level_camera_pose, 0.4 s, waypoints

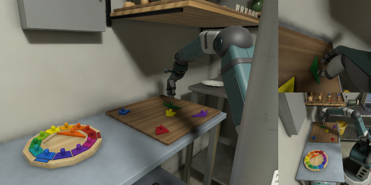R 184 295 958, 2 99 -14, -15 14 98, 24, tips 15 27 124, 24 66 125, 6 67 125. Base. Camera 367, 0 28 96, 100 -1 0
R546574489502599486485514598024t500500500i500500500m500500500 B500500500

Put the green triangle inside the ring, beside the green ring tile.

R546584489502599486485514598024m500499501
